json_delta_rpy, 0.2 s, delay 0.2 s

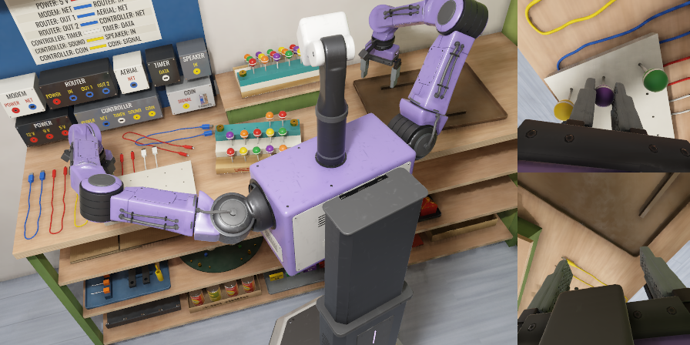R 441 -439 171, 0 0 -100, -90 -44 0, 94. L 556 472 72, 0 0 -100, 68 -73 0, 25. Base. Camera -591 426 1159, 64 -25 -73, -46 -89 -9

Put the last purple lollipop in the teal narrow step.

{"left": {"position": {"x": 0.3, "y": 0.2, "z": 20.2}, "grip": 0.20}}
